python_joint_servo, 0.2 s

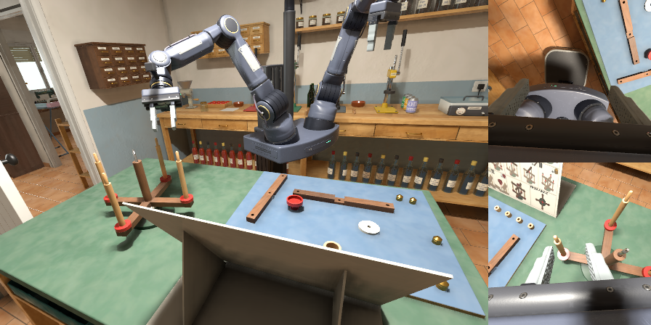R joints -4 -23 -87 90 18 53 103, 95 -681 297, 59 -31 -75, -47 -88 0, 43. L joints -46 27 2 59 -15 108 45, 377 -8 469, 0 0 -100, 0 -100 0, 110. Torso joints 593. Base. Camera 766 -880 459, -74 53 -42, 61 79 -7
right.servo_j([-0.064, -0.396, -1.522, 1.566, 0.320, 0.932, 1.799])
right.gripper.move(0.043)
left.servo_j([-0.800, 0.469, 0.035, 1.038, -0.262, 1.891, 0.782])
left.gripper.move(0.110)
torso.move(0.593)
base.move(0.000, 0.000, 0.000)

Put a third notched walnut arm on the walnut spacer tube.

right.servo_j([0.095, -0.366, -1.320, 1.674, 0.347, 0.942, 1.752])
left.servo_j([-0.800, 0.470, 0.035, 1.037, -0.262, 1.891, 0.783])
